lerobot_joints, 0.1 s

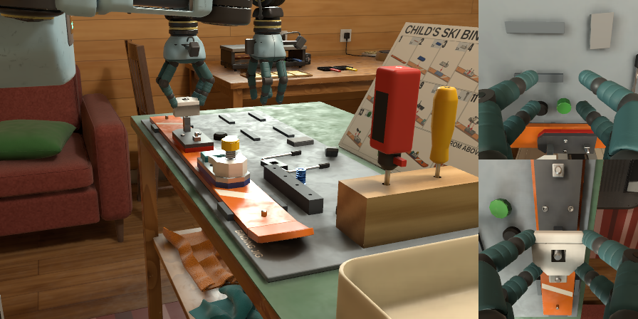R joints 85 -9 -90 84 -95 91 92, 354 115 930, 0 0 -100, -100 -1 0, 41, tips 20 -28 130, 19 29 131, -19 25 130, -19 -24 130. L joints 89 30 -92 82 -90 86 -38, 534 99 929, 0 0 -100, 0 -100 0, 39, tips 19 28 131, 19 -28 131, -19 -28 131, -19 28 131. Torso joints 681. Base. Camera 89 -955 1140, 32 90 -30, 94 -34 0
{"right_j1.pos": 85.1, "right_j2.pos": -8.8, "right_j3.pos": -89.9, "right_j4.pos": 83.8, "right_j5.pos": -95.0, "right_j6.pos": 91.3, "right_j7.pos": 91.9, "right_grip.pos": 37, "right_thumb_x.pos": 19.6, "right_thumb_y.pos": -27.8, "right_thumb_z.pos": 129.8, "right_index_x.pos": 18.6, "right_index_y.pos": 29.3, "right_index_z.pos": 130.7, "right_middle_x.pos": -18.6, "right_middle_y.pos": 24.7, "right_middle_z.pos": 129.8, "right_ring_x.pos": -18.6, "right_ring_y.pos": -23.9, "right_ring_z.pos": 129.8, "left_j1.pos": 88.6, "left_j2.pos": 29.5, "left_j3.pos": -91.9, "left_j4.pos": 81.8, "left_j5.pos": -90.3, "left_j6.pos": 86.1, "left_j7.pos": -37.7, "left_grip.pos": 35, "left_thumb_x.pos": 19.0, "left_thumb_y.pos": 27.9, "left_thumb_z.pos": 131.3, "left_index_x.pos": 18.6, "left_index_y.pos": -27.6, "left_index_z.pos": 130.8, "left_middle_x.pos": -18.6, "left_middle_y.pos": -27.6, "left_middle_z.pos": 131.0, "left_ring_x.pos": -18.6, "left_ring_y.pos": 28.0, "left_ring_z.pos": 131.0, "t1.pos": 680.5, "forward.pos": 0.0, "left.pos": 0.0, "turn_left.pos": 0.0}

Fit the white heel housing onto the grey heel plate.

{"right_j1.pos": 84.3, "right_j2.pos": -8.6, "right_j3.pos": -90.8, "right_j4.pos": 84.0, "right_j5.pos": -95.8, "right_j6.pos": 90.5, "right_j7.pos": 91.9, "right_grip.pos": 23, "right_thumb_x.pos": 18.7, "right_thumb_y.pos": 1.6, "right_thumb_z.pos": 117.7, "right_index_x.pos": 19.6, "right_index_y.pos": -15.7, "right_index_z.pos": 105.7, "right_middle_x.pos": -16.6, "right_middle_y.pos": -14.3, "right_middle_z.pos": 108.8, "right_ring_x.pos": -16.6, "right_ring_y.pos": 13.1, "right_ring_z.pos": 110.7, "left_j1.pos": 88.6, "left_j2.pos": 29.5, "left_j3.pos": -91.9, "left_j4.pos": 81.8, "left_j5.pos": -90.3, "left_j6.pos": 86.1, "left_j7.pos": -37.7, "left_grip.pos": 36, "left_thumb_x.pos": 18.9, "left_thumb_y.pos": 28.2, "left_thumb_z.pos": 131.4, "left_index_x.pos": 18.6, "left_index_y.pos": -28.5, "left_index_z.pos": 131.3, "left_middle_x.pos": -18.6, "left_middle_y.pos": -28.0, "left_middle_z.pos": 131.1, "left_ring_x.pos": -18.6, "left_ring_y.pos": 28.4, "left_ring_z.pos": 131.1, "t1.pos": 680.6, "forward.pos": 0.0, "left.pos": 0.1, "turn_left.pos": 0.0}
